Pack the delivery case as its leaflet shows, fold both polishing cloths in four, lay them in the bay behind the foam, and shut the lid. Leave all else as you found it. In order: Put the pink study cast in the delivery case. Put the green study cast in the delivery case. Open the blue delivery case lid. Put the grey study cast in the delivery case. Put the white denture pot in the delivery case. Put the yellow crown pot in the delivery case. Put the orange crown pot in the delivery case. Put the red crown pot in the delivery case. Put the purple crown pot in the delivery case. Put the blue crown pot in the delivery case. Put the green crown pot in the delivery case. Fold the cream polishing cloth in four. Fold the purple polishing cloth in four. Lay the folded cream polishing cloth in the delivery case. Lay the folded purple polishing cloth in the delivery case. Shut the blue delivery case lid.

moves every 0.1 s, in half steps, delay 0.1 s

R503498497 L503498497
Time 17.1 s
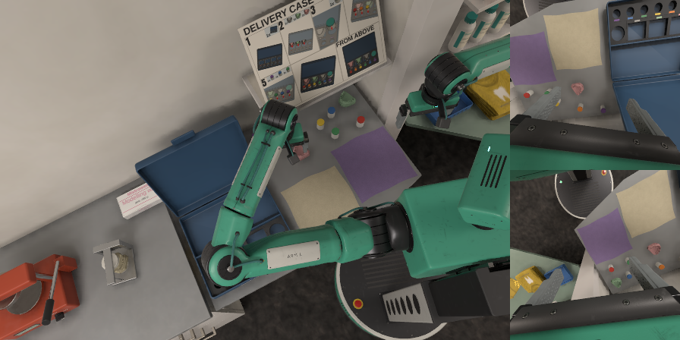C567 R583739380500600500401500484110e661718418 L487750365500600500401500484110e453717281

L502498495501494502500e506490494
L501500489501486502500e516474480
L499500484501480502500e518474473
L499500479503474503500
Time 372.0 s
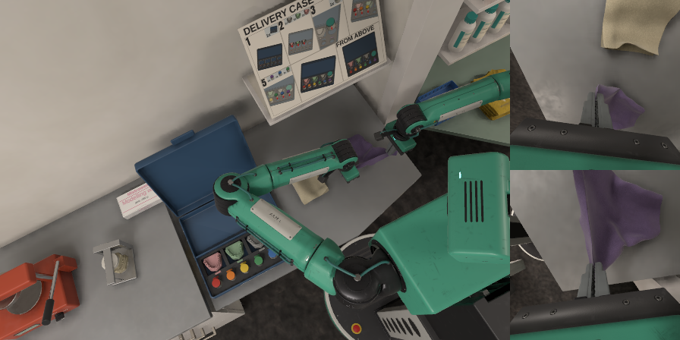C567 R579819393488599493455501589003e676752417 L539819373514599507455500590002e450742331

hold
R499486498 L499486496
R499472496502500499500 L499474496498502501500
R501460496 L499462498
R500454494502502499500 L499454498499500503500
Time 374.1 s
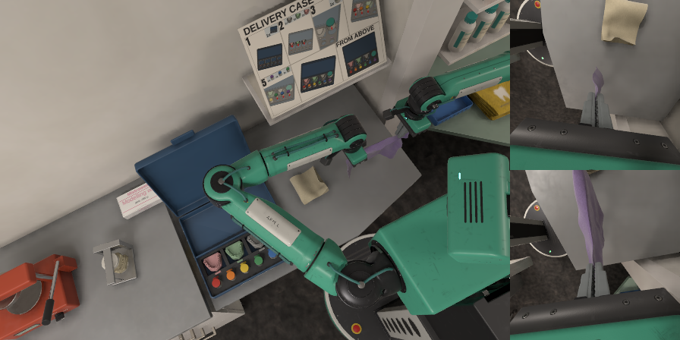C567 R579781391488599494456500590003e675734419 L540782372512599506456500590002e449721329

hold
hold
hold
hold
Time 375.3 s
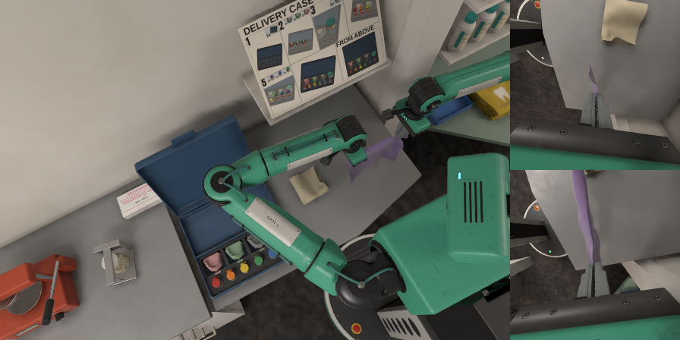C567 R579781391488599494456500590003e675734419 L540782372512599506456500590002e449721329

hold
hold
hold
hold
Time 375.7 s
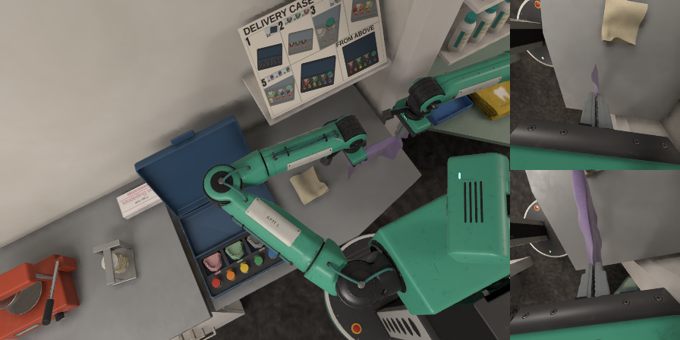C567 R579781391488599494456500590003e675734419 L540782372512599506456500590002e449721329

hold
hold
hold
hold
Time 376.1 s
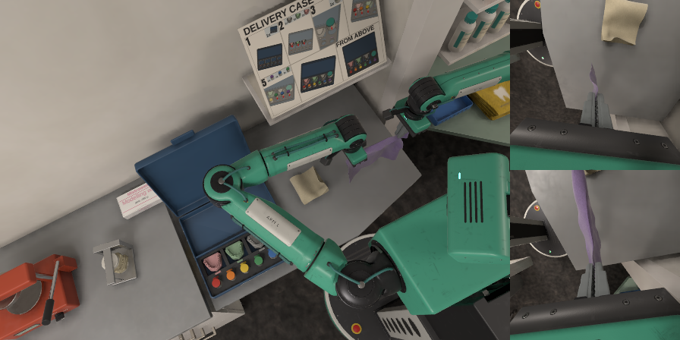C567 R579781391488599494456500590003e675734419 L540782372512599506456500590002e449721329

hold
hold
hold
hold
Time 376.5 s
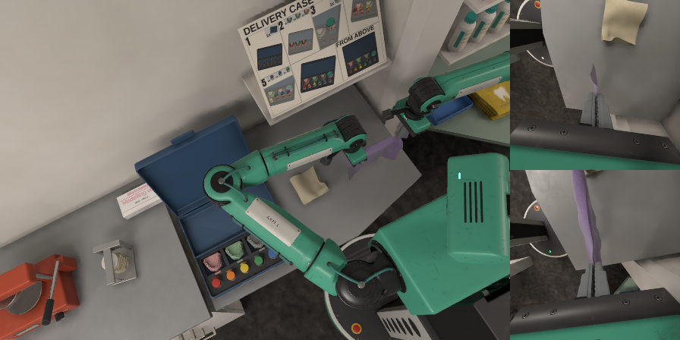C567 R579781391488599494456500590003e675734419 L540782372512599506456500590002e449721329

hold
hold
hold
hold
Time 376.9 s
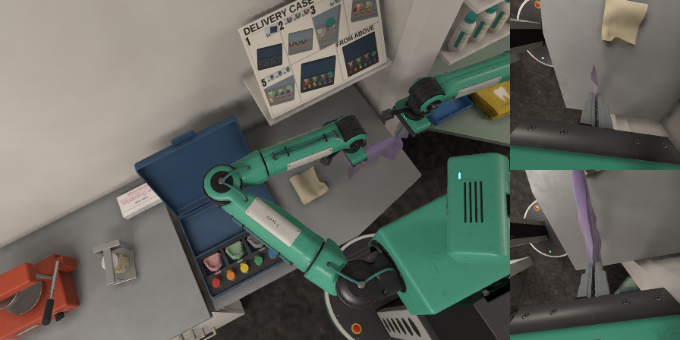C567 R579781391488599494456500590003e675734419 L540782372512599506456500590002e449721329

hold
hold
hold
hold
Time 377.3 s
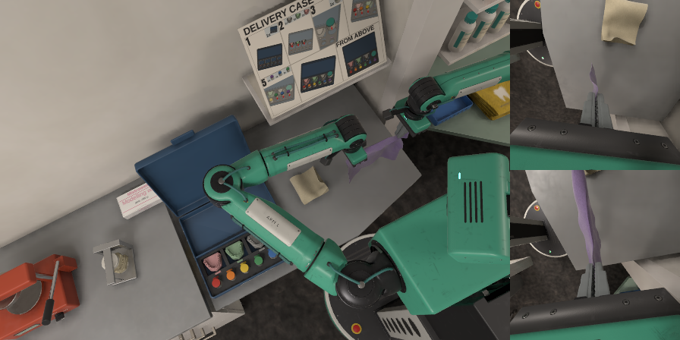C567 R579781391488599494456500590003e675734419 L540782372512599506456500590002e449721329

hold
hold
hold
hold
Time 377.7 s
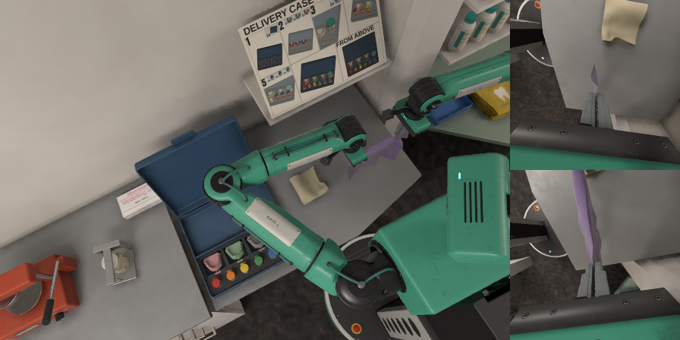C567 R579781391488599494456500590003e675734419 L540782372512599506456500590002e449721329

hold
hold
hold
hold
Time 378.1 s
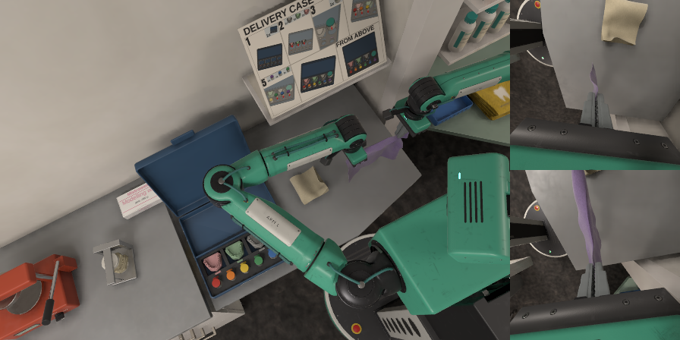C567 R579781391488599494456500590003e675734419 L540782372512599506456500590002e449721329

hold
hold
R496500508505500502500 L494500508505500502500
R489500518508500504500 L488500519510500503500
R484502527513500506500 L484500527513500506500
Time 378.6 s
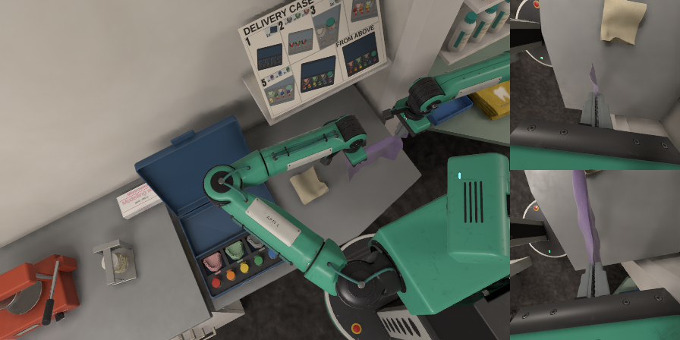C567 R579781392487599496456498590003e675734419 L539782373512599507456499590002e449721329

R480502533515500507500 L480502533515500507500
R480502534517500507500 L479500537518500509500
R481500536518500509500 L479500537518500509500e500492500
R481500536516500509500 L480502534517500507500
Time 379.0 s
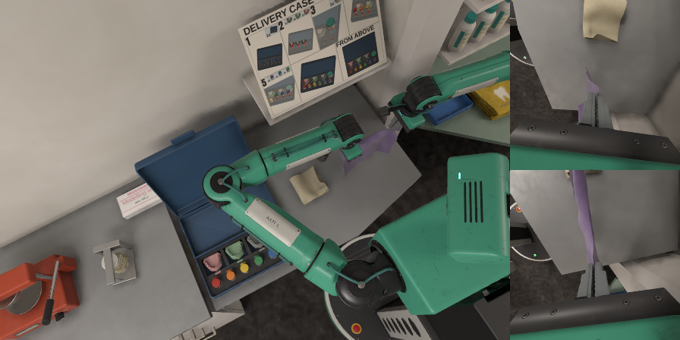C567 R574782400482598507457485589003e674734420 L534782381506598520456485589002e449719328

R481502536516500509500 L480502534517500507500
R479502537518500509500 L480500534516500509500
R479500537517500507500 L480500534516500509500
R480500534517500507500 L480500534518500509500
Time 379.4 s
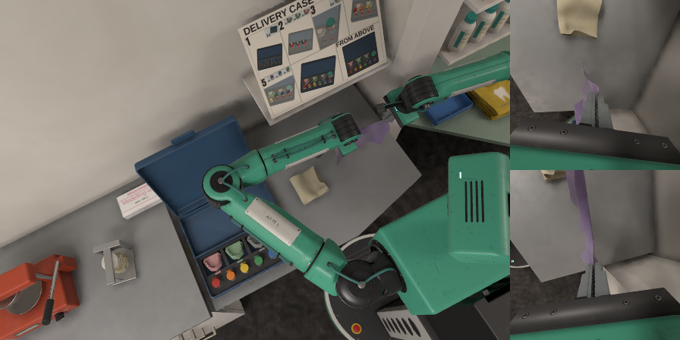C567 R570782408476595518458473587003e674735420 L530783389501595530458473587002e449719328

R480498534518500509500 L478498535517500507500
R480498534516500509500 L478498535517500507500
R481498536516500509500e496500501 L480500534516500509500e503498503
R481500536518500509500 L480500534516500509500
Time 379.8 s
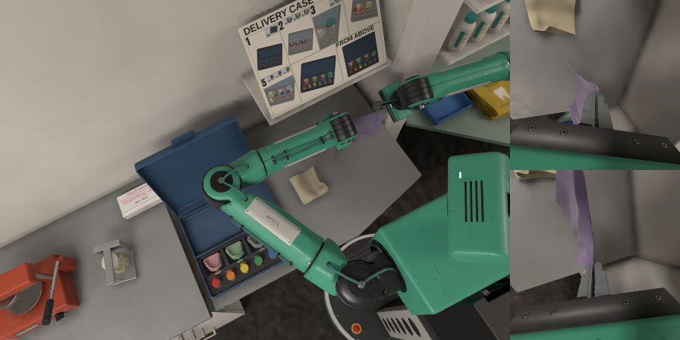C567 R565783416470591529460460582003e672736420 L526783397496591542460460582002e449720328

R482498534517500507500 L482498534517500507500
R486498526513500506500 L486498526513500506500
R489498517508500506500 L489500517508500506500
R496498508 L494498506505500502500
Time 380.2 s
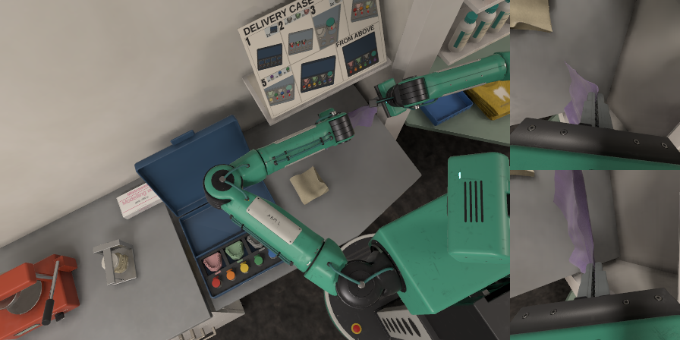C567 R561783425465585540462448577003e672737420 L522783405490585552463449577002e449721329

R500498500 L500498500
hold
hold
hold
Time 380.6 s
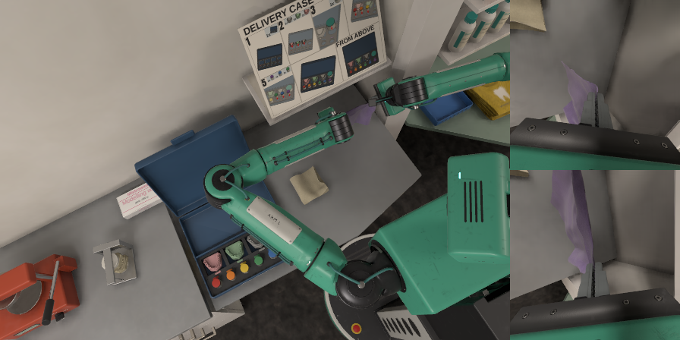C567 R561783425465584541463447576003e672737420 L521784406490584553463447576002e449721329

hold
hold
hold
hold
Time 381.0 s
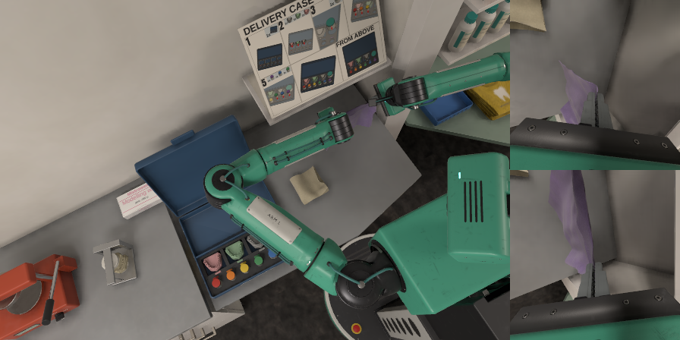C567 R561783425465584541463447576003e672737420 L521784406490584553463447576002e449721329

hold
hold
hold
hold
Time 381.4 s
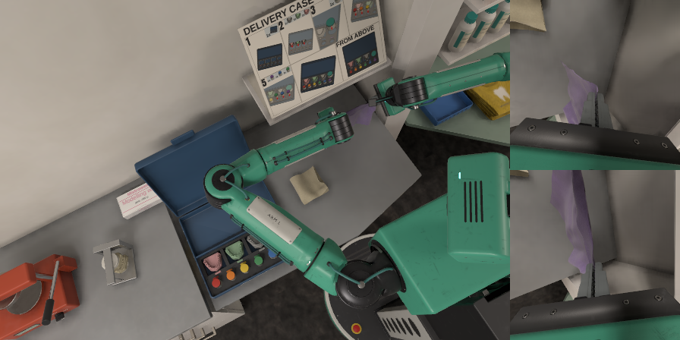C567 R561783425465584541463447576003e672737420 L521784406490584553463447576002e449721329

hold
hold
hold
hold
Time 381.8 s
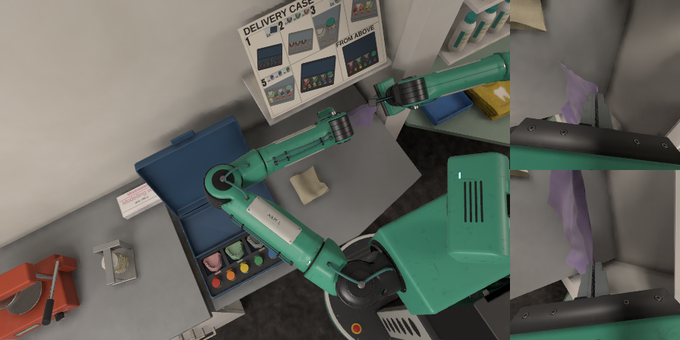C567 R561783425465584541463447576003e672737420 L521783406490584553463447576002e449721329

hold
R505506490 L503504490
R509514482499500498500 L508512480
R512520475 L512520473497500499500
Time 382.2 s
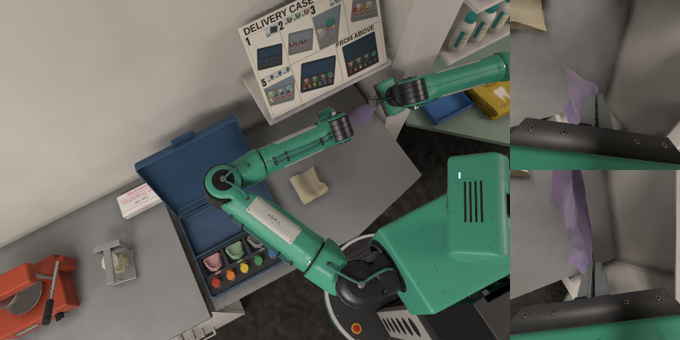C567 R562784424465584541463447576003e672738420 L522784405490584553463447576002e449722329

R513524470497500499500 L513524470
R515526469495500498500 L515526469497498499500
R517524469 L515526469495498498500
R516526467495500498500 L516526467495500498500e501510504
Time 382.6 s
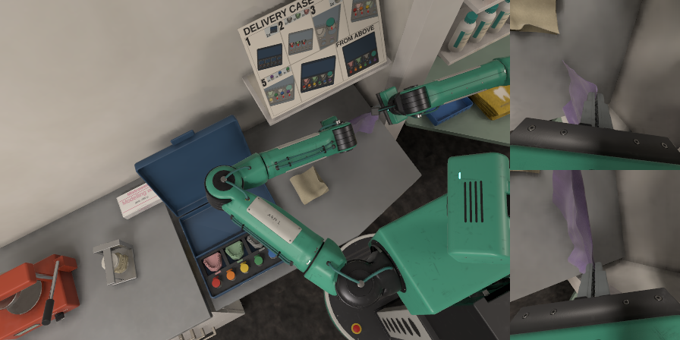C567 R564789419466586539462450578003e673740420 L524789400490585552462449577002e449724329

R516526467494500496500 L516526467495500498500
R514524468494500496500 L516524467495500498500
R514524466495500498500 L516524467492500496500
R514524466495500498500 L516524467492500496500
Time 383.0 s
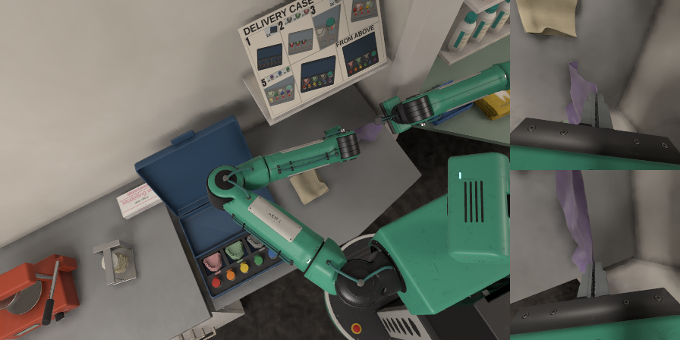C567 R568796411468588535461454580003e674744419 L528796392492588547461454579002e449728330

R514524468492500496500e504506499 L516526467495500498500
R516524467492498496500 L516526467495502498500
R516524467495500498500 L514524468495500498500
R514526468495500498500 L514524466492500496500
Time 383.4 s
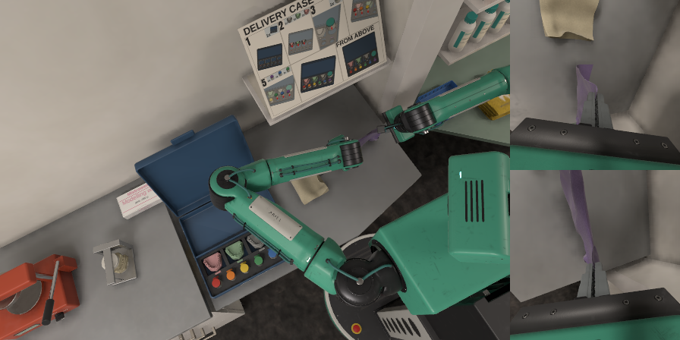C567 R571801404470590530459459582003e675746418 L532802385494590543460459582002e450732331

R514526468494500496500 L514526468492500496500
R515528469492500496500 L515528469494500496500
R515530469492500496500 L515528469495500498500
R513530470492500496500 L513528470493500498500
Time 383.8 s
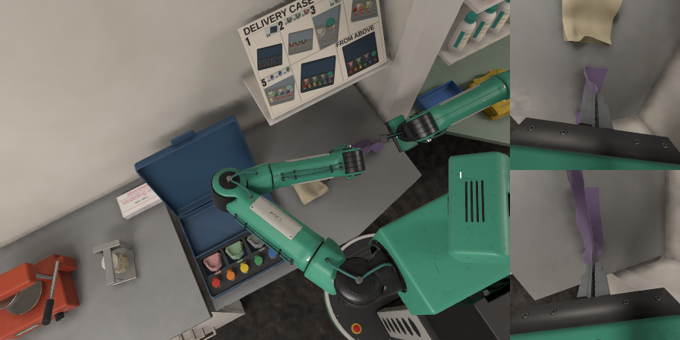C567 R574808398472593526459464584003e676750417 L535808378497592538459464584002e450737332

R513528470492500496500 L513530470492500496500
R514530472492500496500 L514530472492500496500
R512530473494500496500 L514530472492500496500e503518503
R512530473494500496500e497512499 L514532472492500496500e501518502
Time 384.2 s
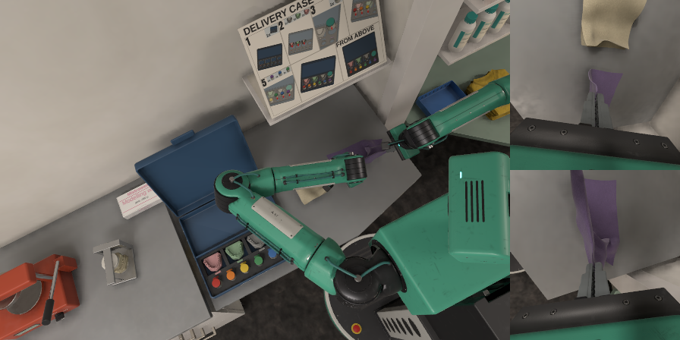C567 R577815392475595521458470586003e676754417 L538815372499594533458470585002e451742332

R513530470492500496500e499512498 L512530473492500496500e503522501
R513532470492500496500e503516497 L512530473492500496500e502524499
R514530472492500496500e502518495 L514530472494500496500e502524499
R512530475493500498500e502516495 L514530472494500496500
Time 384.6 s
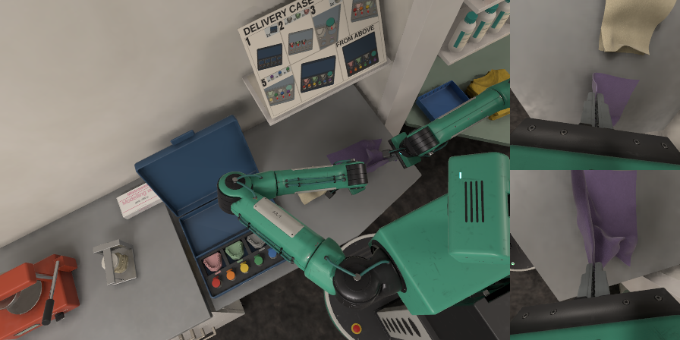C567 R580822386477596515457476587003e676758416 L541822367502596528457476587002e452747332

R512532473495500498500 L512532473492500496500
R512530473494500496500 L512532475493500498500
R512530475492500496500 L512532475495500498500
R512532475493500498500 L512530473494500496500
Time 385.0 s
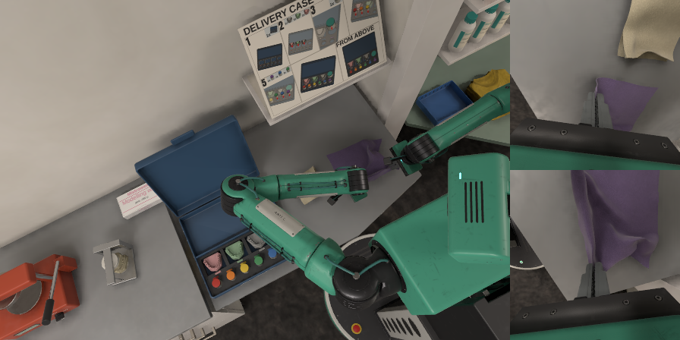C567 R582829381480597511457481588003e676761415 L543829362504597523457481588002e453751333

R512530475495500498500 L512528473494500496500
R509524478495500498500 L510524480495500498500
R507516485 L507518485
hold
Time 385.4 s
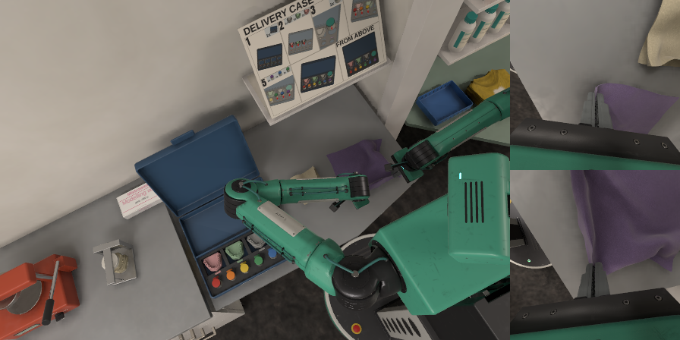C567 R585836376481598507456486589003e677765413 L546836357506598519456485589002e454758332

R501500496 L501500496
hold
R499498498499500498500
hold
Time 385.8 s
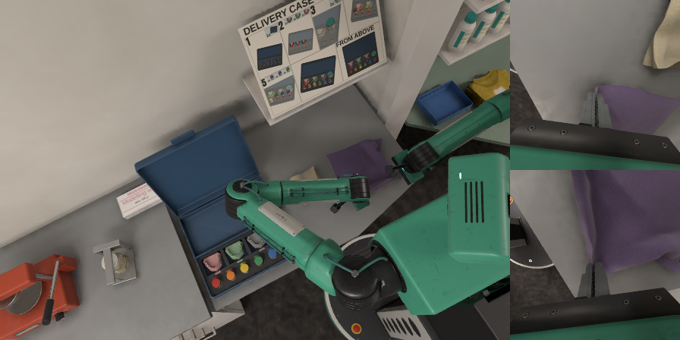C567 R585836375482598506456486589003e677766413 L546837356506598519456486589002e454758332

hold
R501500497500500500515 L501500497497500499516
R502500495497500499500 L502502495495500498500
R506502487492500496500 L506502485492500496500
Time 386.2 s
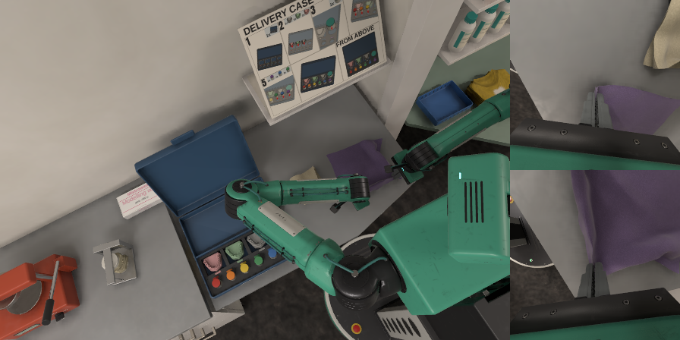C567 R585836375482598506456487589010e677766413 L546837356507598518456487589006e454758332

R511500477490500495500 L510500475490500495500
R517496464487500494500 L517496462487500494500
R520492459487500494505 L520488459487500494505e501496502
R512482475490500495500 L513476476492500494500
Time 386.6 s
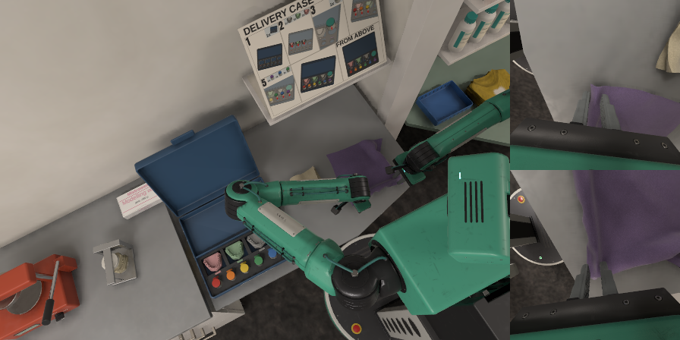C567 R588836370486599497456496590023e677766413 L549837350511599509456497590023e455759332

R504472494492500496505 L502466499495500498505
R501462510495500498500 L496460514
R499458522497500499504e506464511 L495458521500500500504
R498466524497500499500e505466509 L493468523
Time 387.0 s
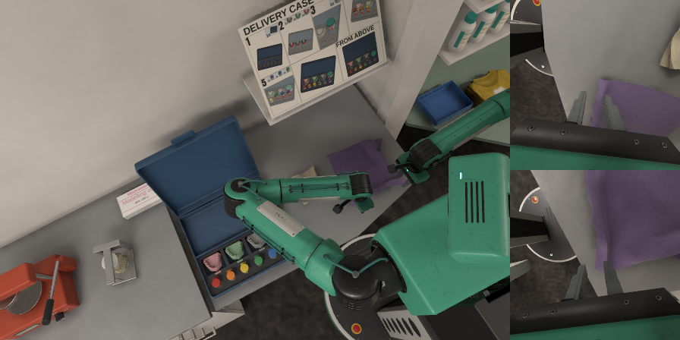C567 R589831369488599492456502590028e678762413 L550830350513599506456500590028e454754332

R496476525497500499503 L490480525500500500503
R495482527500500500500 L488488527
R493486530502500499503 L490490531500500500503
R492490532502500499500 L488490534
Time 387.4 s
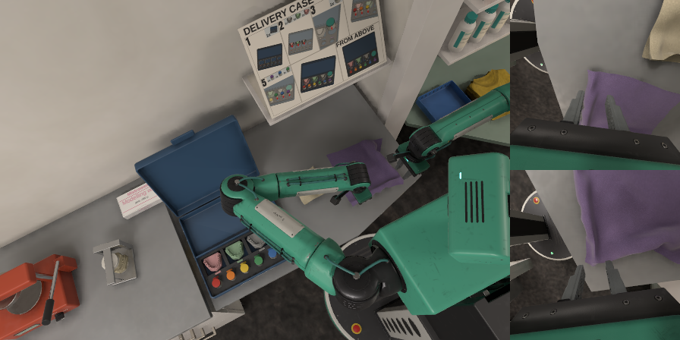C567 R589825376489599491456503590038e680756415 L547825357513599506456500590038e453749332

R491490535503500501504 L485490535502500499503
R490490537 L483492538
R488492540503500501503 L483492542500500500503e501484504
R488496544 L482494546e502484506
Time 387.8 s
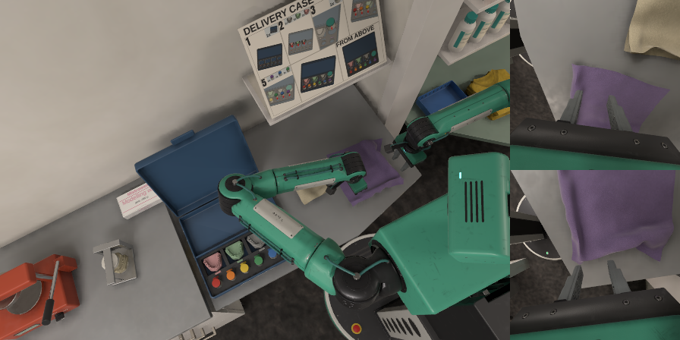C567 R587823384488599492456502590042e681754415 L545823364513599506456500590041e452747332

R488496544503500501500 L484496546e502490506
R489496536 L485498537
R493498523 L489498523
R497498510 L493498511
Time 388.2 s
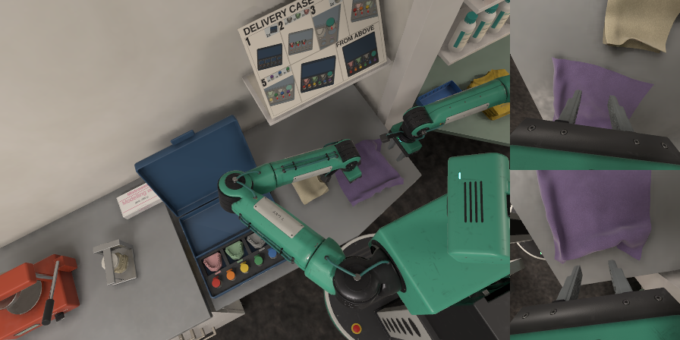C567 R584823393488599494456500590045e681753415 L541823374513599506456501590044e452745333

R498498501502500499504 L498498501503500501505
hold
R501500497500500500497 L499498498500500500497
hold
